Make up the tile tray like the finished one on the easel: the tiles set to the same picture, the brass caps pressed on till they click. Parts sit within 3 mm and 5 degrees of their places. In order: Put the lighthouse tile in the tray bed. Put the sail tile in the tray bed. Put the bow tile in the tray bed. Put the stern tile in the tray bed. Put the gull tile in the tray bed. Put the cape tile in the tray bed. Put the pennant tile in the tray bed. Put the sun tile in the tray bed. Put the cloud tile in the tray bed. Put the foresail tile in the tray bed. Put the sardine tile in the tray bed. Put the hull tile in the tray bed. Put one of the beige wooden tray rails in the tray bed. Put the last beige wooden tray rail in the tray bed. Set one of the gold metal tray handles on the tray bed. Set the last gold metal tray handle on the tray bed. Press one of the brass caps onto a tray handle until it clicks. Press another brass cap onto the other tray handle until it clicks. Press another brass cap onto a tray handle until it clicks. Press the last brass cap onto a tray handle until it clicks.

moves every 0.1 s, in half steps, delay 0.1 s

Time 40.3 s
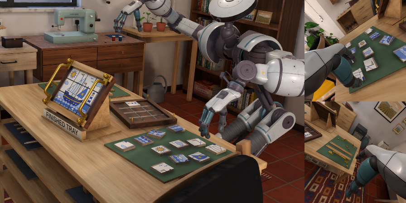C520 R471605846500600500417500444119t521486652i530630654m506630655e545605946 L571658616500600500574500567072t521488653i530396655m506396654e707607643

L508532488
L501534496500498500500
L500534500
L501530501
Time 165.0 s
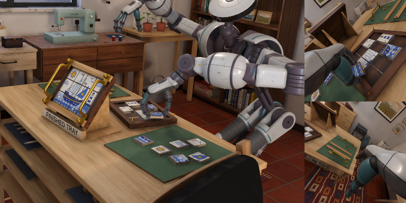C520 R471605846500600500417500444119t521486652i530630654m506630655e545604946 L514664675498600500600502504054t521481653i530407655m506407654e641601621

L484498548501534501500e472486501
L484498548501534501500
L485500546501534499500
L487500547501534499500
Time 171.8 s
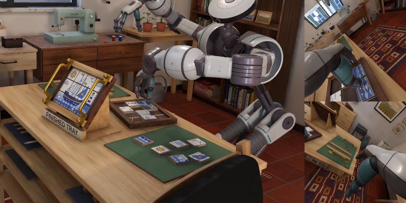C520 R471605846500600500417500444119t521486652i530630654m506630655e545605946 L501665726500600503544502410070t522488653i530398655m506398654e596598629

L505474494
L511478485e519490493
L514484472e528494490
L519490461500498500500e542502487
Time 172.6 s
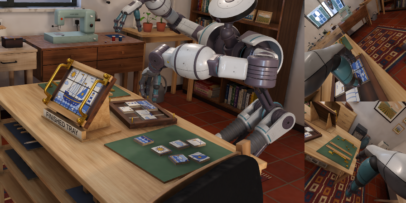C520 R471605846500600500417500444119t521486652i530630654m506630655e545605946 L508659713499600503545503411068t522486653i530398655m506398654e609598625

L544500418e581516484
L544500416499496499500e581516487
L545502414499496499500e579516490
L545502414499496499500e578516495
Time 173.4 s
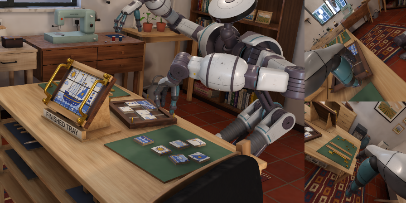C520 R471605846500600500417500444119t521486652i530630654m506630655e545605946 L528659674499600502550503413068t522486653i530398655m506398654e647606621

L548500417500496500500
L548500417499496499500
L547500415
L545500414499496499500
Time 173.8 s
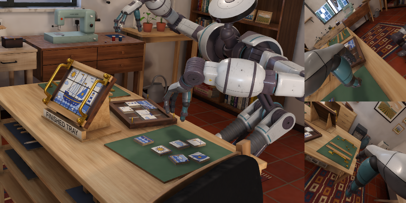C520 R471605846500600500417500444119t521486652i530630654m506630655e545605946 L539659657498600502552503415068t522486653i530398655m506398654e661609623

L545500414
L541500419499496499500
L537500423
L535500432499498499500
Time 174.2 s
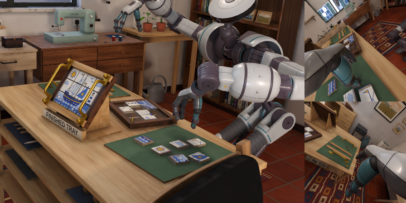C520 R471605846500600500417500444119t521486652i530630654m506630655e545605946 L548659639498600502554503416068t522486653i530398655m506398654e670611625

L531500439499498499500
L526504451499498499500
L521510462
L516518474
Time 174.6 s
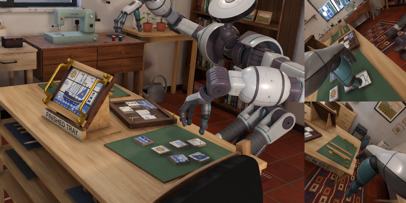C520 R471605846500600500417500444119t521486652i530630654m506630655e545605946 L554660628498600502555503417068t522486653i530398655m506398654e674612626

L510528482
L505532491
L500532497
L500528500
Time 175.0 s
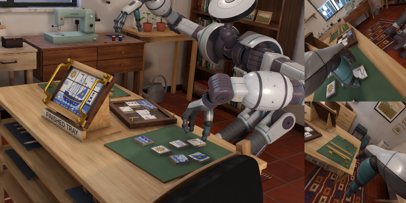C520 R471605846500600500417500444119t521486652i530630654m506630655e545605946 L556666626498600502555502417068t522486653i530398655m506398654e675613626

L500524500
L500520500
L500516500
L500512500
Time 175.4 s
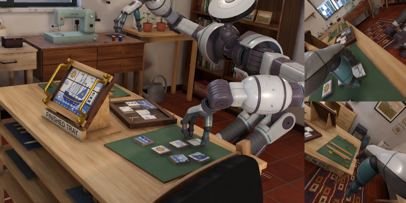C520 R471605846500600500417500444119t521486652i530630654m506630655e545605946 L556670626499600502555502417068t522486653i530398655m506398654e675613626

L500508500
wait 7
L500504500t500499500i500501500m500501500
Lt500495500i500504500m500505500
L500506500t500492500i500508500m500508500
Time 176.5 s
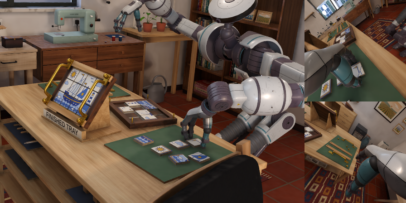C520 R471605846500600500417500444119t521486652i530630654m506630655e545605946 L556671626499600501555502417067t522486653i530398655m506399654e675613626

Lt500488500i500510500m500506500
Lt500489500i500505500m500505500
Lt500495500m499500500
L499508501i500503500m500501500
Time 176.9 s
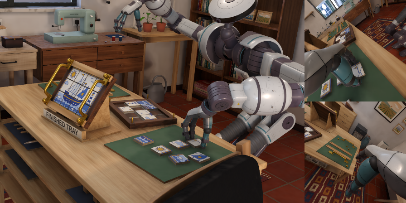C520 R471605846500600500417500444119t521486652i530630654m506630655e545605946 L556671625499600501555501417056t521483654i530407655m506406655e675613626

Lt500494499i500504499m500502499
Li500504499
L499506501t500492499i500504499m500502500
hold
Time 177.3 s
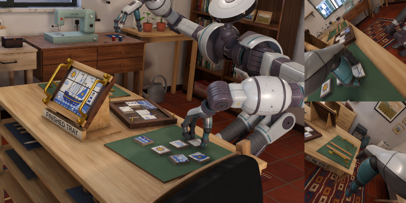C520 R471605846500600500417500444119t521486652i530630654m506630655e545605946 L556672625499600501555501417056t521484653i530409654m506408654e675613626

hold
Lt501492500
L500504500m500501500
L500502500
Lm500502500
L499500501
Lt501492499
L497498500t501492499i500504500m500502499
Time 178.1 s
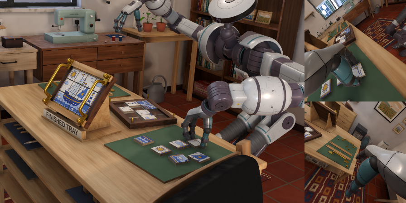C520 R471605846500600500417500444119t521486652i530630654m506630655e545605946 L556671626499600501555502417054t521483653i530409654m506408655e675613626

hold
L500496500
hold
hold
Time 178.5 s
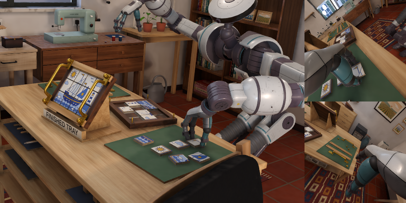C520 R471605846500600500417500444119t521486652i530630654m506630655e545605946 L555671625498600502555502417053t522482653i530409655m506409654e675613626

L500500500
L500500500
hold
hold
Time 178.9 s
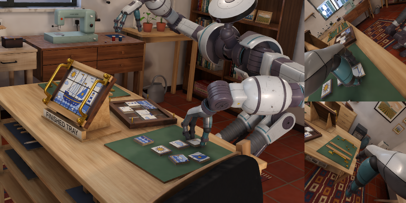C520 R471605846500600500417500444119t521486652i530630654m506630655e545605946 L556671625498600502555502417052t522481653i530409655m506409654e675613626

L500504500
L500506500499500499500
L500506500
L500508500
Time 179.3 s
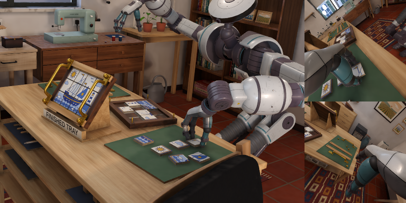C520 R471605846500600500417500444119t521486652i530630654m506630655e545605946 L556671626499600501555502417051t522481653i530410655m506409654e675613626

Lt499494500
L500510500
L500512500
L501514499
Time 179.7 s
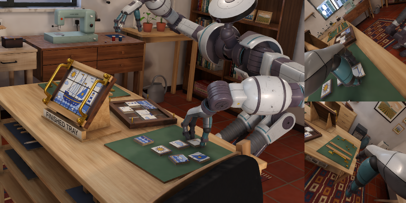C520 R471605846500600500417500444119t521486652i530630654m506630655e545605946 L555671626498600502555502417052t521482653i530410655m506410653e675613626

L501514499
L501514499
L501514499
hold
hold
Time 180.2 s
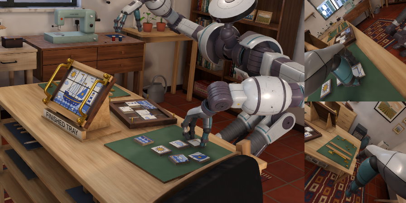C520 R471605846500600500417500444119t521486652i530630654m506630655e545605946 L556671626498600501555502417053t521482653i530409655m506409653e675613626

L501510499t500496500i500502500
L501506499t501500500i500501500m500501500
Lt500501500i500499500m500499500
L501504499
Lt500501500i500499500m500499500
Lt500502500i500499500m500499500
Lt500506500i500495500m500494500
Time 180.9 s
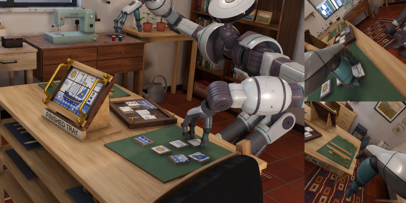C520 R471605846500600500417500444119t521486652i530630654m506630655e545605946 L556671626499600501555502417056t521484653i530407655m506408654e675613626

L501504496t500507500i500490500m500490501
Li500492500m500492501
L501502496t501505500i500497500m500497501
L503502497
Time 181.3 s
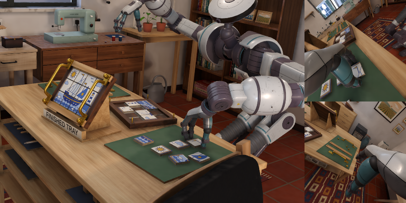C520 R471605846500600500417500444119t521486652i530630654m506630655e545605946 L556672625499600501555501417069t521487653i530398655m506398655e675613626

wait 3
Lt500501500
hold
Lt501500500
hold
Lt501499500
Lt500497500i500503500m500504500
L500500500t500495500i500504500
Lt500494500
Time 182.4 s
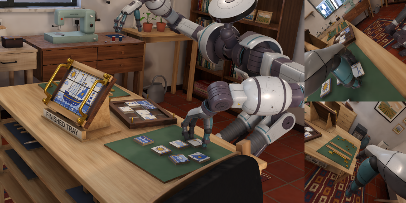C520 R471605846500600500417500444119t521486652i530630654m506630655e545605946 L556672625499600501555501417069t521489653i530400655m506400655e675613626

hold
Lt500499500i500502500
Lt500495499i500504499m500502499
Lt500494499
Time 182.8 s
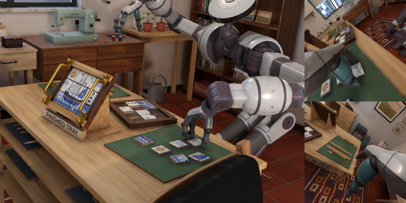C520 R471605846500600500417500444119t521486652i530630654m506630655e545605946 L556671625499600501555501417061t521485653i530403655m506403655e675613626

Lt500497500i500499500m500499500
Lt500500501
Li500497501
Li500499500
L499502499
L499504499
L500506500
L500508500
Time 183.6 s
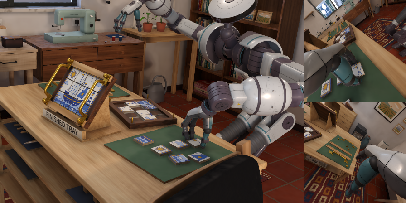C520 R471605846500600500417500444119t521486652i530630654m506630655e545605946 L556671625499600501555501417058t522481654i530403655m506402655e675613626

hold
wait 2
Lt499501500
hold
hold
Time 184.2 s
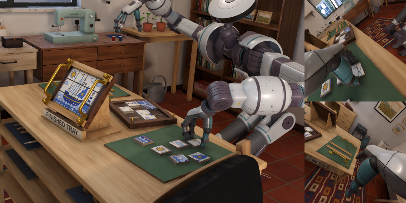C520 R471605846500600500417500444119t521486652i530630654m506630655e545605946 L556672625499600500555501417058t522481653i530403655m506402655e675613626

Lt499500500i500503500m500503500
L500506500500500500500i500505500m500505500
Li500505500m500505500
L500504500t500499500i500501500m500500499
Lt500494500i500502500m500500499
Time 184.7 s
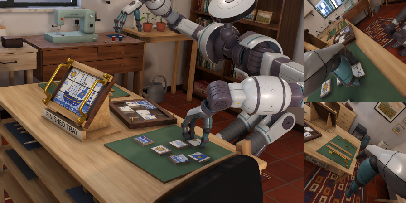C520 R471605846500600500417500444119t521486652i530630654m506630655e545605946 L556672625500600500555500417056t521482653i530406655m506406655e675613626

Lt500492499
Li500503499m500502500
Li500504499
Lm500503500
Li500504500
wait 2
L500502500
hold
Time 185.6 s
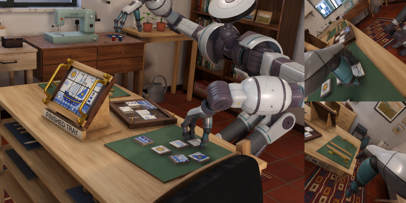C520 R471605846500600500417500444119t521486652i530630654m506630655e545605946 L556672625499600500555500417054t521480653i530406655m506406654e675613626

hold
L500500500
L499498499
L500498497
L501496499
hold
L499496501
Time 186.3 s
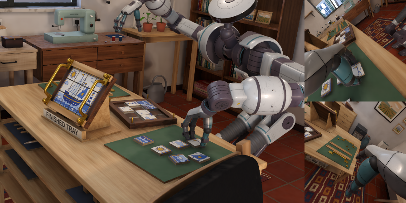C520 R471605846500600500417500444119t521486652i530630654m506630655e545605946 L556671625499600500555501417054t521480653i530406655m506406654e675613626

L499496501
hold
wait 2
L501502499
L501506499
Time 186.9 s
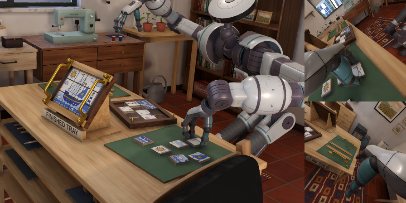C520 R471605846500600500417500444119t521486652i530630654m506630655e545605946 L556671625499600500555501417054t521480653i530406655m506406654e675613626

L500506500
L499504501
L499504501
hold
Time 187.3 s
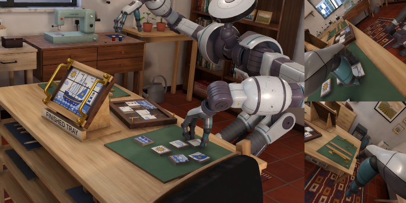C520 R471605846500600500417500444119t521486652i530630654m506630655e545605946 L556672625499600500555501417054t521480653i530406655m506406654e675613626

L500504500
hold
hold
Lt500497500i500502500m500501500
Lt500501500i500501500m500501500
Li500499500m500499500
Lt500501500
Lt500501500i500498500m500498500
hold
Li500498500
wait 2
Lt500498500i500501500m500501500
L501504501t500494500i500504500m500502500
Lt501490499i500506499m500503499
hold
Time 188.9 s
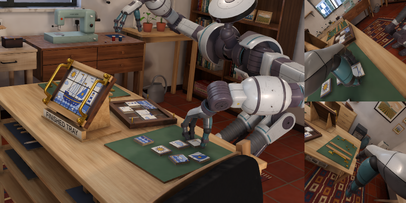C520 R471605846500600500417500444119t521486652i530630654m506630655e545605946 L556672625499600500555500417056t521481653i530406655m506405654e675613626

Lm500503499
L500502500t501493500i500504500m500502500
Lt501494500i500503500m500501500
Lt501495500
Lt501496500i500502500
Lt501497500i500501500
Lt501498500m500501500
Lm500500501
Li500501500
L500502500t501499500
L499502499
Li500501500
Lm500500499
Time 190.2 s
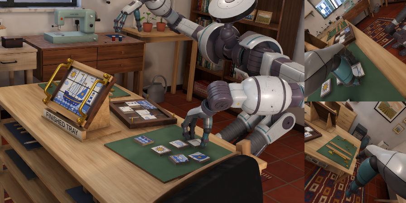C520 R471605846500600500417500444119t521486652i530630654m506630655e545605946 L556672625499600500555501417055t521481653i530406655m506405655e675613626

L500500500
L500498500
Lt500498500
L500496500t500496500i500502500m500501500
L499496501
L499496501
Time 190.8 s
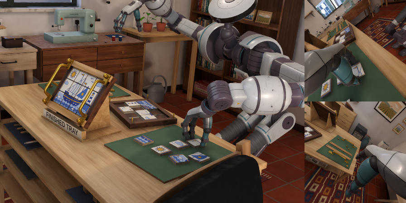C520 R471605846500600500417500444119t521486652i530630654m506630655e545605946 L556671625499600500555501417054t522480653i530406655m506405654e675613626

Lm500501500
L499498499
Lt500499500
hold
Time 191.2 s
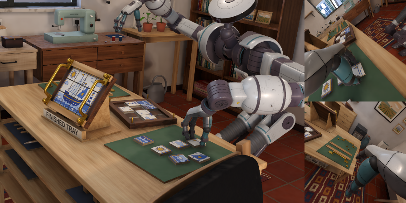C520 R471605846500600500417500444119t521486652i530630654m506630655e545605946 L556670625499600500555501417052t522479654i530406655m506406654e675613626

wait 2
L501502501499500499500i500499500
Lt500501500m500499500
L500504500499500499500i500499500
L500506500499500499500t500502500i500499500m500498500
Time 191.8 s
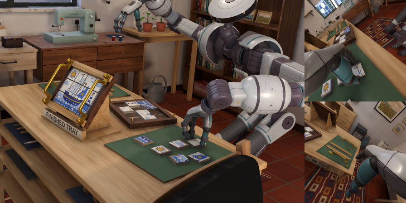C520 R471605846500600500417500444119t521486652i530630654m506630655e545605946 L556671625500600499555499417054t522479654i530405655m506405654e675613626

L500506500499500499500t500502500i500498500m500498500
L501506499t500504500i500497500m500497500
L500506500i500497500
L500506500t500501500i500497500m500499500
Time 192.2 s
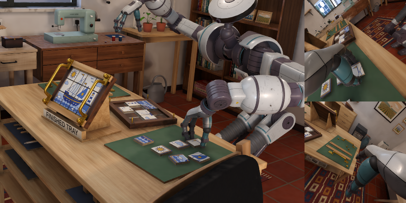C520 R471605846500600500417500444119t521486652i530630654m506630655e545605946 L556671625501600499555499417059t521482654i530404655m506402654e674613626

hold
Li500496500
L500506500
hold
Li500496501
hold
Li500495501
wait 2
Li500494501
Lt500498500i500499500m500501500
Lt500494500i500505500m500505500
L497504500500500500500i500506500
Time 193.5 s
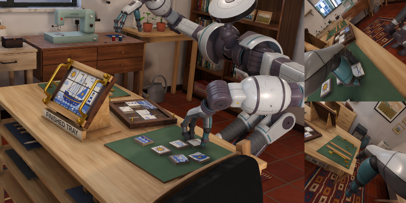C520 R471605846500600500417500444119t521486652i530630654m506630655e545605946 L556672625500600499555499417058t521482654i530404655m506403654e674613626

L499504499501500501500t500500499m500505500
Lt500497499i500501499m500499500
Lt500493499i500503499m500500499
hold
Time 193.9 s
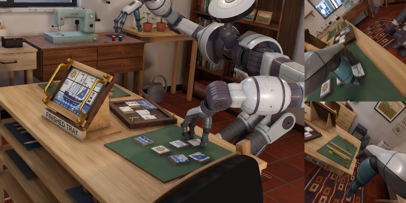C520 R471605846500600500417500444119t521486652i530630654m506630655e545605946 L556672625500600501555501417055t522481653i530406655m506406655e674613626

hold
Lm500502500
L501502499
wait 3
L500500500
L500498500
L500494500
L500490500
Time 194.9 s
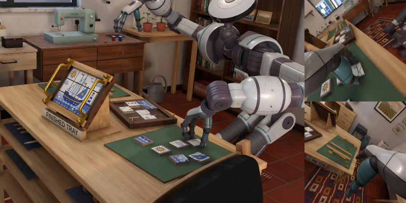C520 R471605846500600500417500444119t521486652i530630654m506630655e545605946 L556671625500600500555500417054t521480653i530405655m506405654e675613626

L499486501
L500486500
L499486499
L496490499
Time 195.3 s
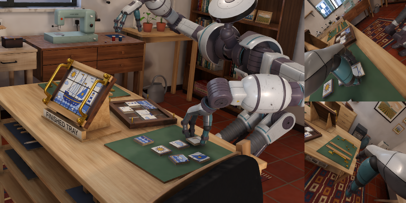C520 R471605846500600500417500444119t521486652i530630654m506630655e545605946 L556669625500600500555500417054t521480653i530405655m506405654e675613626

L490494496
L484498494500498500500
L480500493500496500500
L475500491500494500500
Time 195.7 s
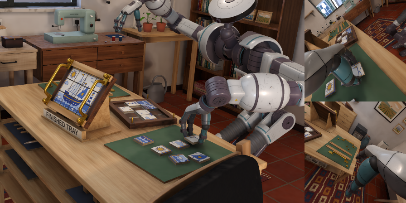C520 R471605846500600500417500444119t521486652i530630654m506630655e545605946 L553668624500600500556500417054t521480653i530405655m506405654e672613625

L470498489500490500500
L467498489499490501500
L468500490499490501500
L471500490500492500500
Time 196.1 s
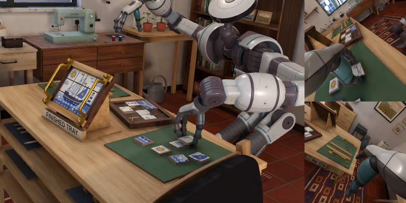C520 R471605846500600500417500444119t521486652i530630654m506630655e545605946 L546668622500600500562500422054t521480653i530405655m506405654e667612624

L477500490500494500500
L483502492
L487502494
L493504496
